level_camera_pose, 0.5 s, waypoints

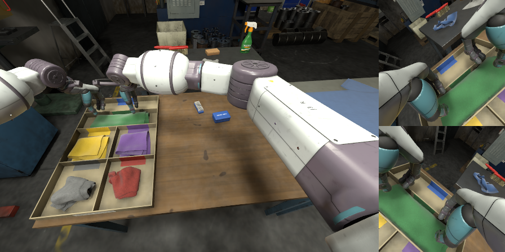R -294 511 547, 2 98 -20, -27 20 94, 29, tips 21 33 153, 30 83 155, 6 83 154. L -468 509 531, 2 98 -20, -8 -19 -98, 27, tips 21 -34 153, 29 -82 154, 6 -82 154. Base. Head -6 50. Camera 1407, 0 77 64, 100 0 0
R427628387502598480473520594029t500500500i500500500m500500500 L383627383502598480492481402027t500500500i500500500m500500500 B500500500 E500500

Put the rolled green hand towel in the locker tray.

R427624387502598479473521594034t500498500i500502500m500502500 L383623383502598478492479403035t500504500i500496500m500496500
